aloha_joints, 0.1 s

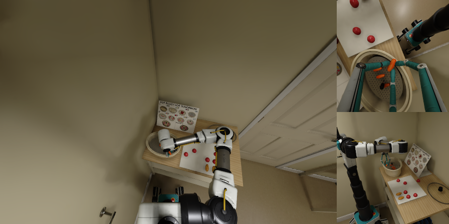R joints 84 25 -100 125 81 -89 -11, 400 -9 179, -3 -11 -99, -38 92 -9, 18, tips 0 -16 199, 12 6 198, -14 8 199. Torso joints 537. Base. Camera 50 -6 1195, 61 0 -79, 0 -100 0
[1.460, 0.438, -1.743, 2.184, 1.416, -1.560, -0.192, 0.10, 0.000, -0.016, 0.199, 0.012, 0.006, 0.198, -0.014, 0.008, 0.199, 0.537, 0.000, 0.000, 0.000]

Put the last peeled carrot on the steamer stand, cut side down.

[1.466, 0.299, -1.705, 1.984, 1.472, -1.597, -0.047, 0.02, 0.000, -0.008, 0.197, 0.009, 0.001, 0.197, -0.014, 0.006, 0.199, 0.537, 0.000, 0.000, 0.000]
